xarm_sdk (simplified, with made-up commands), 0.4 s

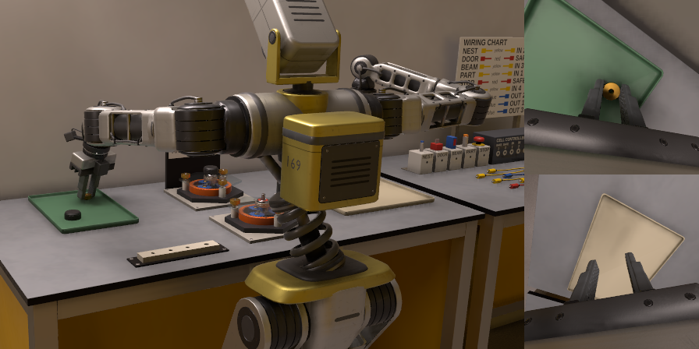R 319 -394 1022, 0 0 -100, 79 61 0, 40. L 667 234 872, 29 10 -95, 35 -94 0, 24. Base. Camera -1112 825 1409, 82 -52 -25, -53 -85 4
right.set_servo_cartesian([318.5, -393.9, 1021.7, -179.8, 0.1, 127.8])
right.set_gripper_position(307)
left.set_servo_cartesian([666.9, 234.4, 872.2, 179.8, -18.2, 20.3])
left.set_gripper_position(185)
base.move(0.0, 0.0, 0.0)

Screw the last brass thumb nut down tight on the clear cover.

right.set_servo_cartesian([318.6, -393.7, 1021.9, -179.8, 0.1, 127.8])
left.set_servo_cartesian([663.2, 230.7, 892.7, 180.0, -18.3, 22.2])
left.set_gripper_position(0)
